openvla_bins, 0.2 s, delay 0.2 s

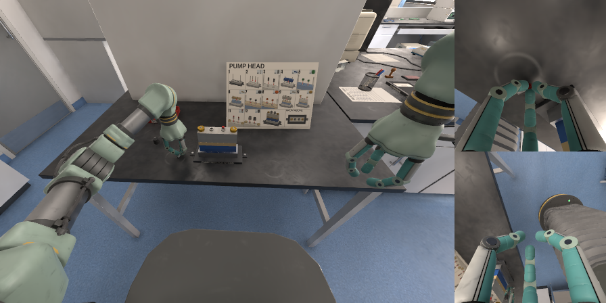R 306 48 364, 0 70 71, -68 52 -51, 21, tips 0 -18 147, 16 10 146, -16 9 147. L -195 -1 683, 5 71 70, 21 -69 69, 5, tips 0 12 146, 11 -6 148, -7 -4 146. Base. Head 3 45. Camera 1332, 0 -70 -71

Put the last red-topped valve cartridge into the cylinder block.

128 128 128 128 128 128 37 128 128 128 128 128 128 128 128 128 128 125 125 128 128 128 0 128 128 128 128 128 128 128 128 128 128 128 128 128 128
